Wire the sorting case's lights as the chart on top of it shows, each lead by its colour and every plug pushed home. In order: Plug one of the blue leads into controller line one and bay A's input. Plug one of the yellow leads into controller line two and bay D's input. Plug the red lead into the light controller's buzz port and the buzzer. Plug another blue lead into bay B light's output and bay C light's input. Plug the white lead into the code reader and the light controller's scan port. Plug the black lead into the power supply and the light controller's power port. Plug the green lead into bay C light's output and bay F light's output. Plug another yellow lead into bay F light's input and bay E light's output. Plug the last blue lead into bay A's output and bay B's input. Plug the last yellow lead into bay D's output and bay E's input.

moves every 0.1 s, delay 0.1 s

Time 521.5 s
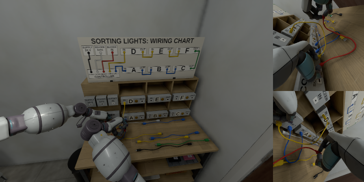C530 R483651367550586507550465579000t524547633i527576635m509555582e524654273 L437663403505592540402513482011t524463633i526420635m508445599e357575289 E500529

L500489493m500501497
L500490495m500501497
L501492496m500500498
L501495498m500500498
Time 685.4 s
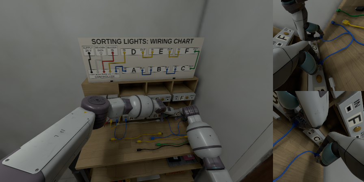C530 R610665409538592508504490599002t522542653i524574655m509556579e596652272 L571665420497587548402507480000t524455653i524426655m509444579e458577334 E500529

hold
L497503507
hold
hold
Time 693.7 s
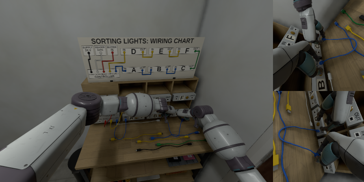C530 R603663408531588537423500564001t522543653i524573654m509556579e623639266 L565656411485588545407504463015t521467653i523417655m509446593e448574334 E500529

R497500501499486501500 L495498495499494501500
R496500501500486501500 L495498495499494501500
R496499501500487500500 L494498495499494502500e500496500
R495499501500487500500 L494499495499494502500
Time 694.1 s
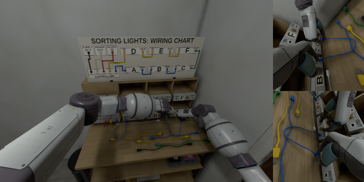C530 R601663408522588542412500547001t522543653i524573654m509556579e624636268 L562655409480588542411502454015t521467653i523417655m509446593e447573334 E500529

R495500501500487500500t503522493i504479492 L494499495500493501500
R495502501499487501500t503523492i504477491 L494501494499492501500
R495500503499489501500t503522492i504479492 L495501495500491501500
R495499504500491500500t502518494i503482494 L497502496500489501500
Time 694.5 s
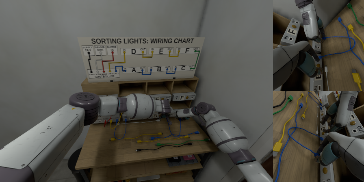C530 R599663409515588545405500532001t522543653i524573654m509556579e625634270 L559655407475588539416500446015t521467653i523417655m509446593e447574334 E500529

R495502503500492500500t502517494i503484494 L497504496500487500500e510503500
R495501503500492500500t501510497i501489497m500501499 L497503496500486500500
R495500504500492500500 L497502497500486501500
R495501504499492500500 L497504496500486501500
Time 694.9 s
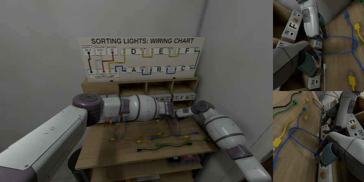C530 R596663411510588547402500520002t522543653i524574655m509556578e624632274 L558656405468589534428500431015t521467653i523417655m509446593e450575334 E500529

R495501504499493500500m500500501 L498504496500486500500
R496501504500493500500 L497503497500486500500
R495502503500492500500 L497503497500487501500
R496500503500492500500 L497503497500487501500e514502499
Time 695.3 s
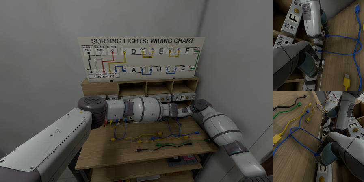C530 R594664412504588547400500509002t522543653i524574655m509556578e622631278 L556658403462589526443500418015t521467653i523417655m509446593e455578333 E500529

R495501503500493500500 L497503497500486501500
R495502504500493500500 L496503497501486501500
R495501505499492500500 L497503496501486500500
R496500504499492500500 L496503497500486500500e512512496
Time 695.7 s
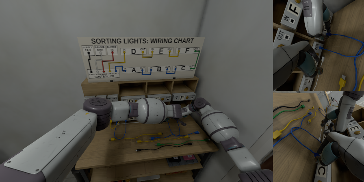C530 R592664414499588547400500498002t522543653i524574655m509556579e620629282 L554659402457588518461500408015t521467653i523417655m509446593e460579332 E500529

R496500503500494500500 L497503497500487500500e512519494
R496501503500495500500 L498504498501487500500e512524492
R498501502 L499505500502487499500e514524491
R499500502 L500506502503487499500
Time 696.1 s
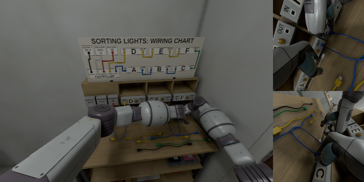C530 R590664415494588547401500489002t522543653i524574655m509556579e618626287 L553661401456589509482501402015t521467653i523417655m509446593e466589329 E500529

R500501502 L501506502503487498500
R499501502 L501505501503487498500
L500505502503488498500
R499500501 L501504502503489498500
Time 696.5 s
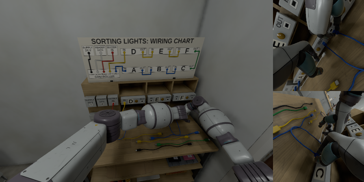C530 R590665416495588547401500489002t522543653i524574655m509556579e617626288 L553663401458590504502505400015t521467653i523417655m509446593e472593327 E500529

R500500501 L501504502503490499500
R500500501 L501504501503491499500
R500500501 L500504501502492499500
R500500502 L500503501502492498500
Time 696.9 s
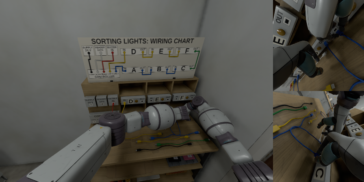C530 R590665417495588547401500489002t522543653i524574655m509556579e617626289 L553665402459591502514508401015t521467653i523417655m509446593e476594325 E500529

L501502501502494499500
R500500501 L500502501501495499500
hold
R500499500
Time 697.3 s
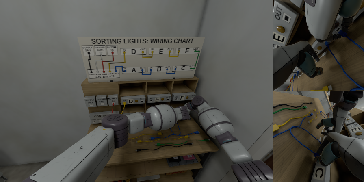C530 R590665417495588547401500489002t522543653i524574655m509556579e617625289 L554666402461592500523509403015t521467653i523417655m509446593e480596324 E500529

hold
hold
L500501501501498500500
L500502501501497500500
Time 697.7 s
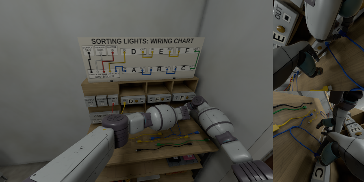C530 R590665417495588547401500489002t522543653i524574655m509556579e617625289 L554666402461592500524510403015t521467653i523417655m509446593e480596324 E500529

R500501501
L501500500500499500500
hold
hold
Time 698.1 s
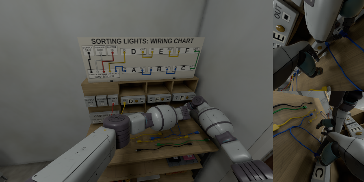C530 R590665417495588547401500489002t522543653i524574655m509556579e617625289 L554666402461592499526510404015t521467653i523417655m509446593e481596323 E500529

hold
R500500501
R500500502499501500500
R500500502498502500500
R499499503497502501500
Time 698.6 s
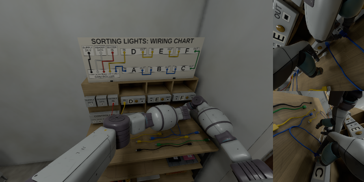C530 R590665418495589546400500490002t522543653i524574655m509556579e616625290 L554666402461592499526510404015t521467653i523417655m509446593e482596323 E500529

R499499503
R500499503498501500500
R501501501499501500500
hold
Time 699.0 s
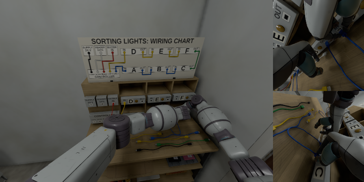C530 R590665419495590543400498492002t522543653i524574655m509556579e615624292 L554666402461592499526510404015t521467653i523417655m509446593e482596323 E500529

hold
R500499500
Rt500510497i502488496
R500500500499500501500
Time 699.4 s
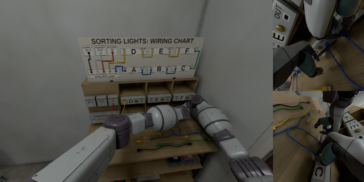C530 R590665419495590543400498492002t522543653i524574655m509556579e615624292 L554666402461592499526510404015t521467653i523417655m509446593e482596323 E500529

hold
R500499501498500502500
R501498502497501502500
hold
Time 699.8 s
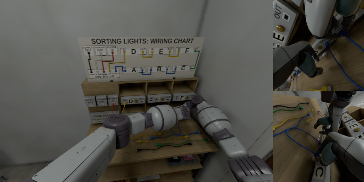C530 R590665419493591541400495493002t522542653i524573655m509556579e614623293 L554666402461592499526510404015t521467653i523417655m509446593e482596323 E500529

R500500502499500501500
R499500502
R500499503
hold
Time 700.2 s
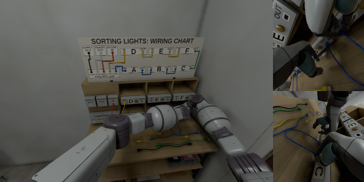C530 R590664420492591540400494493002t522542653i524573655m509556579e614622295 L554666402461592499526510404015t521467653i523417655m509446593e482596323 E500529

Rt501514496i502486495
Rt501516495i502484494
Rt501519494i503482493
Rt502521493i504480492
Rt502524492i504477491
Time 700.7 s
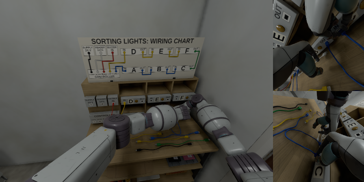C530 R590664420492591540400494493002t522542653i524573654m509556579e614622295 L554666402461592499526510404015t521467653i523417655m509446593e482596323 E500529

Rt503528490i505474489
R499500501t503527490i504475489
R499500502t503526490
Rt502527490i502474489
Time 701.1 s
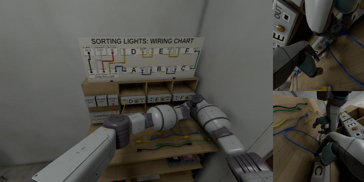C530 R590664420492591540400495493001t522543653i527573655m509556579e614622295 L554666402461592499526510404015t521467653i523417655m509446593e482596323 E500529

R499500503t503530488i504471487
R499500503
R498500503
R498500504500500500500t504530488
